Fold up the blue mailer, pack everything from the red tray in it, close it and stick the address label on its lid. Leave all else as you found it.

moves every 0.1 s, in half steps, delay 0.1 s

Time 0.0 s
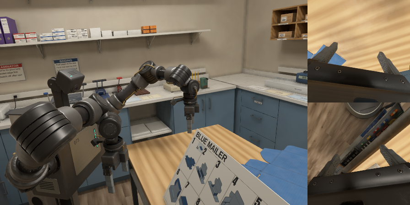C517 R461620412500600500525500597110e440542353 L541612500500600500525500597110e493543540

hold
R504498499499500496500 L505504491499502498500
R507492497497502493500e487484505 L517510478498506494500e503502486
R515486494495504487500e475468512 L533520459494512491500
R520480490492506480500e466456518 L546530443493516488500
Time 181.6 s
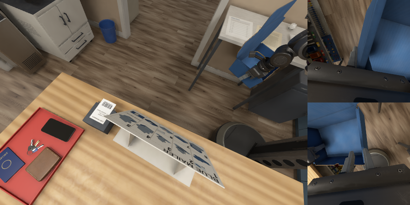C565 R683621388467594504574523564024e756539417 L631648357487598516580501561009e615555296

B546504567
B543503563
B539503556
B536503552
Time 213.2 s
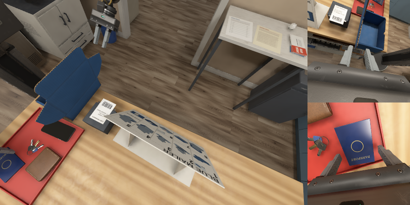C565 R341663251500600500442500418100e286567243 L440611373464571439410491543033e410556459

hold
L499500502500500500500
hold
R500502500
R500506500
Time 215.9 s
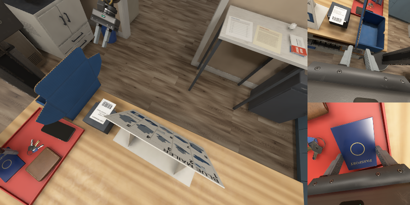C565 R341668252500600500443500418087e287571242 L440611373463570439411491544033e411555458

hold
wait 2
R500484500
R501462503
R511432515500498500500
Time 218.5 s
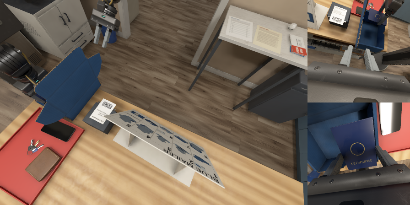C565 R384641327500600500456500410087e339551287 L440611373463571439411491544033e410555458

R549502590
R548508589
R547514585
R537524563
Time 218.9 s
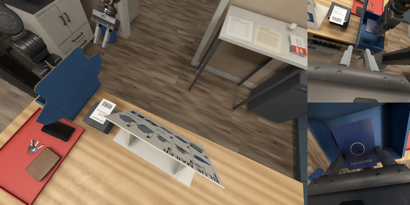C565 R394642345500600500456499410087e348553305 L440611373463570439411491544033e410555458

R524530536
R511524511
R504512502
hold
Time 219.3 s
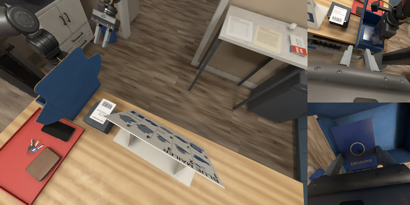C565 R398647352500600500456500410087e352558315 L441611373463570439411491544033e410555458

hold
hold
R498510499
R497522497
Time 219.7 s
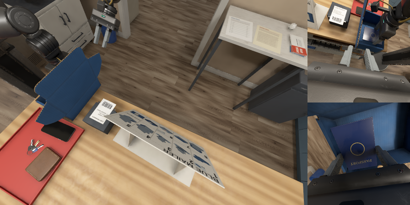C565 R398647352500600500456500410087e352558315 L440611373463570439411491544033e410555458

R496538494
R498546495
R499552497
R500554500
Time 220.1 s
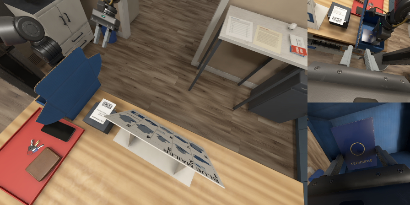C565 R398654351500600500456500410087e353562314 L440611373463570439411491544033e410555458

R500554500
R500554500
R500544500
R500532500
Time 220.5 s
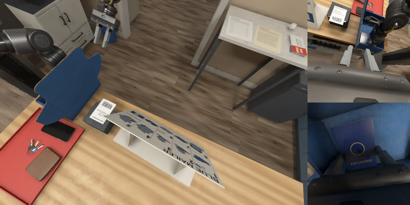C565 R398665351500600500456500410087e355570314 L440611373463570439411491544033e410555458

R500516500
hold
hold
hold
hold
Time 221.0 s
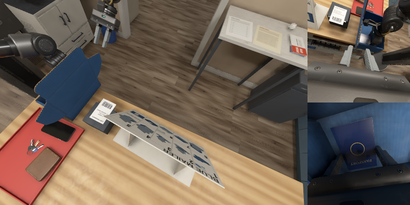C565 R398668351500600500456500410087e355573315 L440611373463570439411491544033e410555458

R500498500500500500514
R500498500500500500507
hold
R498500499500498500495
hold
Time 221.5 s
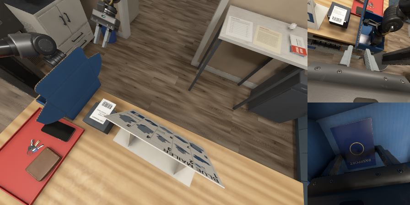C565 R398668351500600500456500410094e355573315 L440611373463570439411491544033e410555458

hold
R500500500
hold
R500500500502500501503
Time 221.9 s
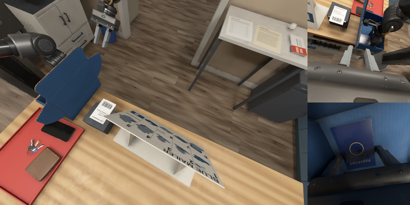C565 R398668351500600500456500410094e355573315 L440611373463570439411491544033e410555458

hold
R500500500500502500497
hold
hold
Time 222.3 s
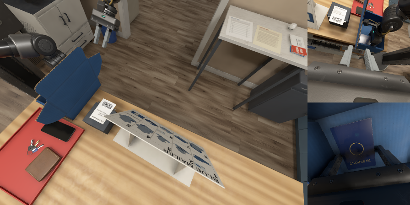C565 R398668351500600500456500410097e355573314 L440611373463570439411491544033e410555458

hold
R498480499e496478498
R498456499
R496426498
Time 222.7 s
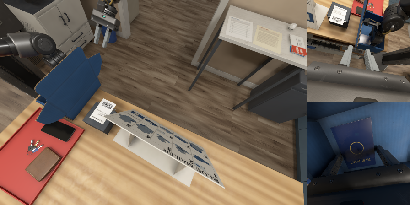C565 R398666351500600500456500410094e355572315 L441611373463570439411491544033e410555458

R490408498500500500503
R484398487
R476402475500500500495
R465428449
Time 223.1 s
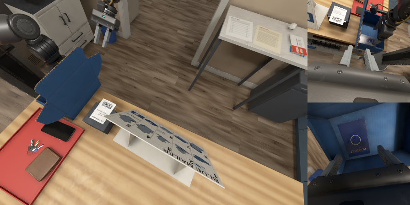C565 R396649349500600500456500410097e352560312 L440611373463570439411491544033e410555458

R456456428
R454482412
R454492407501500503495e455482414
R452500407
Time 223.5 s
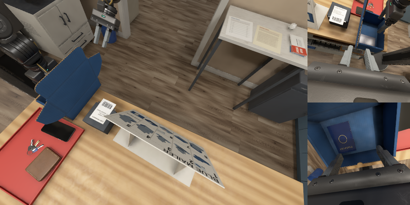C565 R388640335501600500456500410086e345552298 L440611373463570439411491544033e410555458

R454500407
R454500407
R455500405500500500496
R462510404
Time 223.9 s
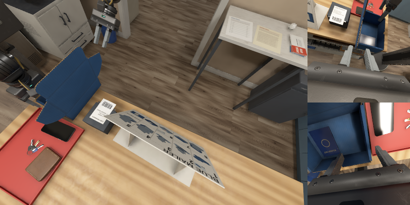C565 R379640317500600500456500410082e335551282 L440611373463570439411491544033e410555458

R473524402500504500500
R490540403500508500500
R506554412500510500497e483532469
R521572433498506499507
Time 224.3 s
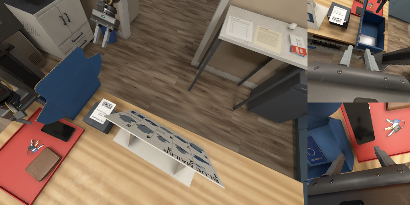C565 R375646298500600501453501412079e326554270 L440611373463570439411491544033e410555458

R530582458498502499500
R527576483
R520558493
R511532500
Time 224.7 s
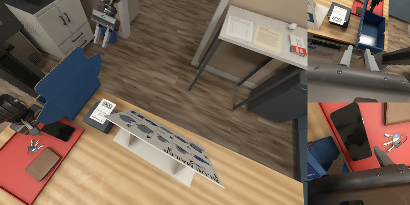C565 R380660291500600500451500413079e328563268 L441611373463570439410491544033e410555458

R504512502
hold
hold
hold
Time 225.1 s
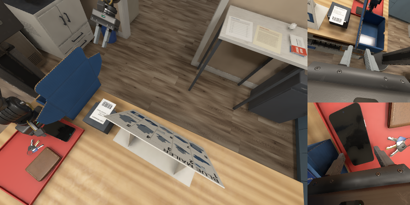C565 R381663291500600500451500413079e330566269 L440611373463570439411491544033e410555458

R498502499500496500500
R496504498500490500500
R494508500500484500500
R493514501500482500500
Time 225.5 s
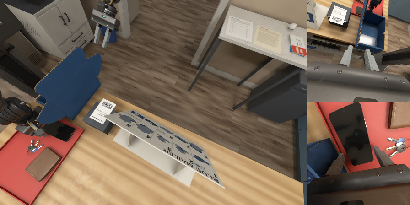C565 R380664290500600500455500411079e330566269 L440611373463570439411491544033e410555458

R496518500500486500500
R498520499
R500516500
R499512502
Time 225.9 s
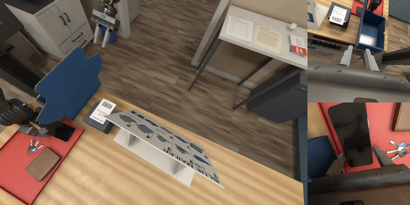C565 R380667291500600500462500407079e330568268 L440611373463570439411491544033e410555458

R497506501
R498502499
R498502499
hold
hold
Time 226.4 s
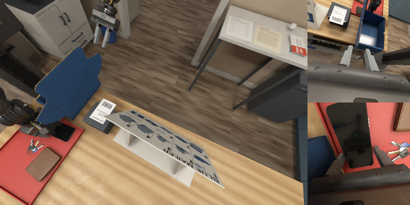C565 R379668291500600500462500408079e330569268 L440611373463570439411491544033e410555458

R500502500500500500493
hold
hold
R500502500500500500504
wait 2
R498502499500500500493
hold
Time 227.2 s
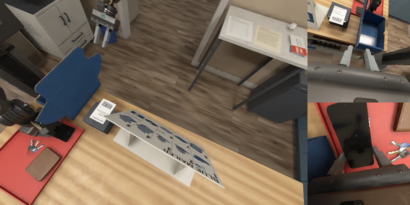C565 R379668291500600500462500408073e330569269 L440611373463570439411491544033e410555458

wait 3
R500502500
hold
hold
R494486500500502500500
R485468500500506500500
R470444505500512500500
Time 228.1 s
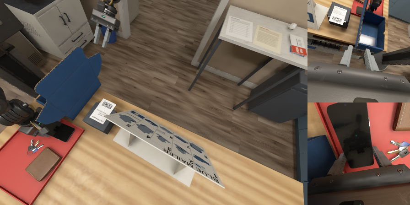C565 R379667291500600500461500408073e330569268 L441611373463570439411491544033e410555458

R454428511500514500500
R449420520
R454420527e465442490
R469424539
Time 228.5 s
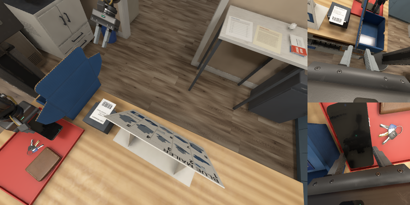C565 R371654293500600500455500411073e323560264 L440611373463570439411491544033e410555458

R487430553
R510450569
R530472579500498500500
R540486586e556488564
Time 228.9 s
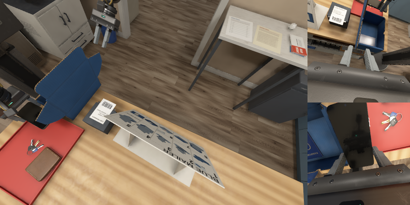C565 R369642304500600500455500411073e322551267 L440611373463571439411491544033e410555458

R545490584
R544494583
R544498583
R544502583
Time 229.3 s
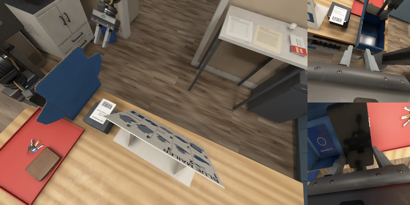C565 R378641320500600500456500410073e333550280 L441611373463570439411491544033e410555458

R545502586
R547502586e545504579
R547502585
R544504581
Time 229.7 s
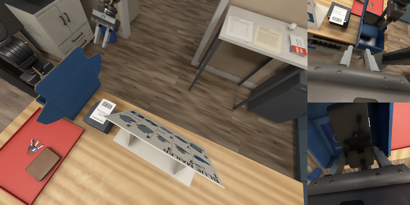C565 R386641337500600500456500410073e343551295 L440611373463571439411491544033e410555458

R541506580
R531514561
R523520538
R511518515
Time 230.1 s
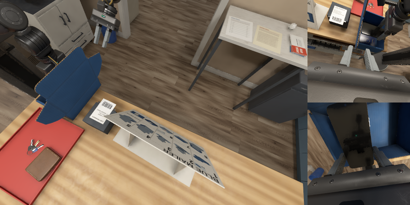C565 R394643350500600500456500410073e350554310 L440611373463570439411491544033e410555458

hold
hold
hold
hold
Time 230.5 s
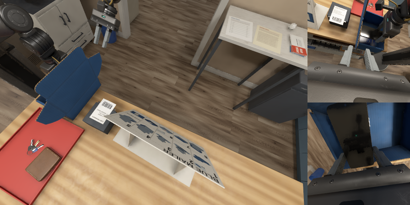C565 R395645351500600500456500410073e351556312 L440611373463570439411491544033e410555458

hold
R499508502
R499520502
R501536503
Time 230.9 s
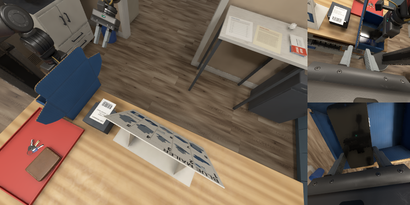C565 R394646352500600500456500410073e351556312 L440611373463570439411491544033e410555458

R501544503
R501552503
R499554502
R499554502
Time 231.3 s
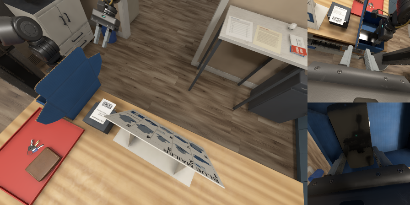C565 R395655352500600500456500410073e353562313 L440611373463570439411491544033e410555458

R499550502
R501542503
R499530502
R499516502
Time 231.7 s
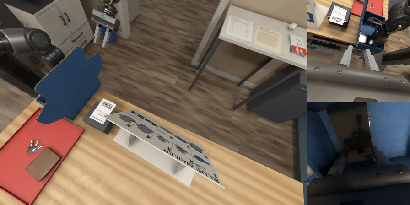C565 R395665353500600500456500410073e354569314 L440611373463570439411491544033e410555458

hold
hold
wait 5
R498498499500500500514
R498498499500500500511
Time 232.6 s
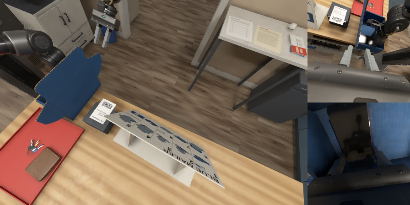C565 R395666353500600500456500410073e355571314 L440611373463570439411491544033e410555458

hold
hold
hold
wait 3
R500480500e497480501
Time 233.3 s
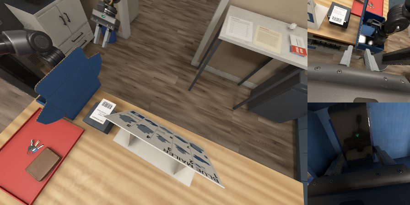C565 R395666353500600500456500410084e355571314 L440611373463570439411491544033e410555458

R501458498
R498428495
R493410486500502500505
R485402472500508500500
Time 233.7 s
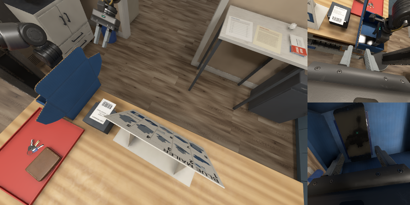C565 R395657352500600500456500410084e354565313 L440611373463570439411491544033e410555458

R478410459500514500504
R474436444500524500500
R469466433500534500500e468472437
R467490423501540503500e464476435
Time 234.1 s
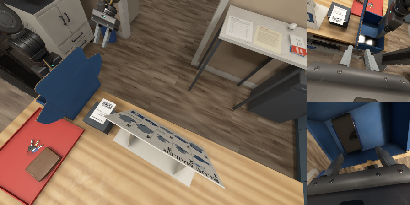C565 R390642343501600500445500416088e348554305 L440611373463570439411491544033e411555458

R464496420501542503503
R462498419500540500500e459490431
R463498422500540500505
R464500420500540500500
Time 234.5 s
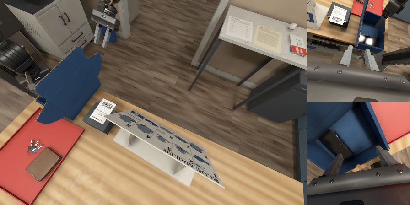C565 R384641328501600500425500434093e341551291 L440611373463570439411491544033e410555458

R466502421499542502500
R466500419499540502500
R469498418500540500500
R477502415500540500500e453502446
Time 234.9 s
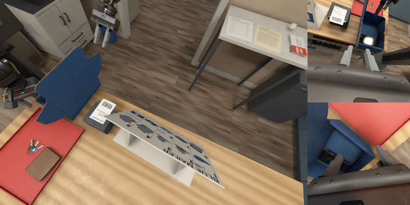C565 R377641313500600500410500457093e333552278 L440611373463570439411491544033e410555458

R485506411500540500503
R494510409499542502500
R501514409499540502500
R503514408500540500500
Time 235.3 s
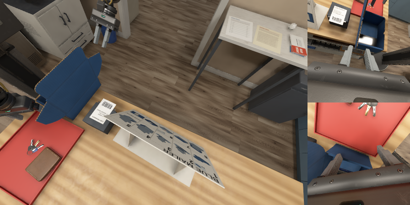C565 R375642295500600500401500484096e324553268 L440611373463570439411491544033e410556458

R504512406498540499500
R505512405498542499500
R504512406500542500500
R505512405500540500505
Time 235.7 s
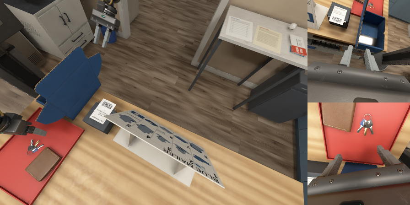C565 R376645277500600500401500511096e320557263 L440611373463570439411491544033e410555458

R505514405498540499500e492514488
R503520408498540499500
R506526412498540499500
R513546417500536500500
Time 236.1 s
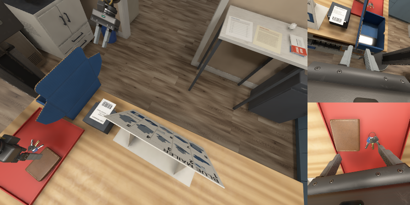C565 R377648259500600500407500538101e318561260 L440611373463570439411491544033e410555458

R519562428500532500500
R518564451498520499500
R511554474498508499503
R503532493
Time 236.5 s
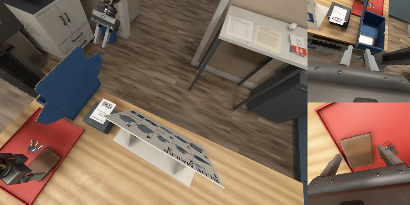C565 R380659246500600500416499554101e322570261 L441611373463571439411491544033e410555458

R500512500498500499497
hold
hold
hold
